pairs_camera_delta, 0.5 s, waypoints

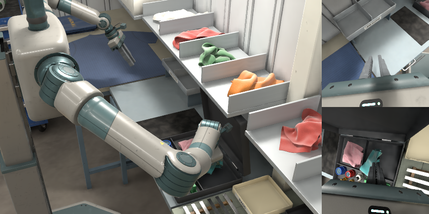R 189 218 1589, 9 53 84, 41 75 -52, 3. L -152 -235 2116, 52 74 43, -16 57 -80, 22. Base. Camera 1191, -2 -81 -58

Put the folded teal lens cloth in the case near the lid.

R: position x=+18 y=+32 z=+6 rotation rx=-4.7 ry=+1.3 rz=+0.1 grip=-3 | L: position x=+0 y=+0 z=+1 rotation rx=+0.3 ry=-0.3 rz=-0.3 | base forward=+0 left=+0 turn_left=+0.0
